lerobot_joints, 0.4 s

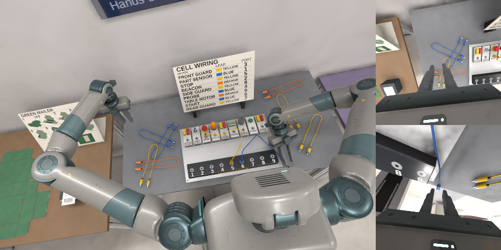R joints 87 42 -126 116 -73 81 51, 317 -281 54, -64 -19 -74, 28 -96 0, 27. L joints 118 62 -120 92 -77 84 27, 599 481 276, 0 0 -100, 1 -100 0, 26. Torso joints 775. Base. Camera 29 108 1163, 47 7 -88, -13 -98 -15
{"right_j1.pos": 87.4, "right_j2.pos": 41.8, "right_j3.pos": -125.7, "right_j4.pos": 116.2, "right_j5.pos": -72.9, "right_j6.pos": 81.1, "right_j7.pos": 51.1, "right_grip.pos": 21, "left_j1.pos": 118.0, "left_j2.pos": 61.6, "left_j3.pos": -120.3, "left_j4.pos": 92.4, "left_j5.pos": -77.4, "left_j6.pos": 84.1, "left_j7.pos": 27.1, "left_grip.pos": 21, "t1.pos": 775.4, "forward.pos": 0.0, "left.pos": 0.0, "turn_left.pos": 0.0}

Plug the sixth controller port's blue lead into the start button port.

{"right_j1.pos": 81.1, "right_j2.pos": 43.7, "right_j3.pos": -124.3, "right_j4.pos": 117.5, "right_j5.pos": -78.9, "right_j6.pos": 80.2, "right_j7.pos": 53.3, "right_grip.pos": 21, "left_j1.pos": 118.0, "left_j2.pos": 61.6, "left_j3.pos": -120.3, "left_j4.pos": 92.4, "left_j5.pos": -77.4, "left_j6.pos": 84.1, "left_j7.pos": 27.0, "left_grip.pos": 21, "t1.pos": 775.4, "forward.pos": 0.0, "left.pos": 0.0, "turn_left.pos": 0.0}
